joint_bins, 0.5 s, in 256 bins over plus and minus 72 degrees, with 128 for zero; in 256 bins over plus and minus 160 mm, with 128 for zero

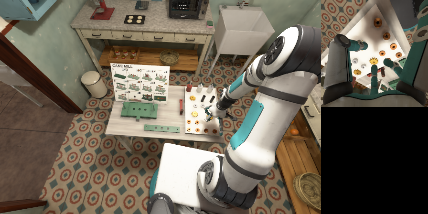R joints 8 33 128 -1 19 -102, 452 -57 116, 0 -1 -100, -9 100 -1, 52, tips 0 -38 141, 112 -36 129, 19 25 133, -19 25 133, -113 -37 129. Torso joints 869. Base. Camera 8 200 926, 49 10 -87, 20 -98 0

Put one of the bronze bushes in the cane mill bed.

113 146 121 128 117 140 71 128 131 125 128 128 128 128 127 128 129 127 128 127 128 128 128 128 128 128
